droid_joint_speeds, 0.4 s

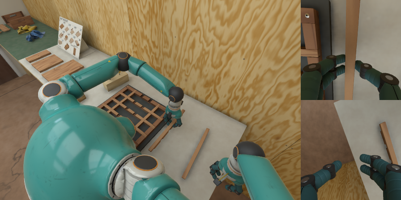R joints 71 124 -70 135 104 -68 -44, 267 -423 144, 0 0 -100, 28 96 0, 34, tips 0 -26 145, 12 25 146, -12 25 147. L joints 108 19 -90 85 -84 74 -2, 406 -99 65, 0 0 -100, 0 -100 0, 12, tips 0 14 145, 12 -15 146, -12 -15 146. Torso joints 465. Base. Camera -32 -346 794, 50 46 -73, 65 -76 -3

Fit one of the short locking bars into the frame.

[0.00, 0.00, 0.00, 0.00, 0.00, 0.00, 0.00, 0.73, 0.000, 0.000, 0.000, 0.000, 0.000, 0.000, 0.000, 0.000, 0.000, -0.08, 0.53, 0.07, 0.50, 0.07, -0.02, -0.09, 1.00, 0.000, 0.000, 0.000, 0.000, 0.000, 0.000, 0.000, 0.000, 0.000, 0.000, 0.000, 0.000, 0.000]
